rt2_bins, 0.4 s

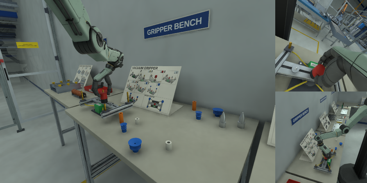R 597 157 971, 0 -1 -100, -69 72 0, 41, tips 19 26 149, 31 86 150, 8 85 150, -13 48 79. Base. Camera -126 -319 1193, 92 31 -26, 30 -95 -7

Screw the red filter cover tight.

0 128 128 128 128 127 64 207 130 148 122 126 120 126 128 118 124 128 128 125 128 128 128
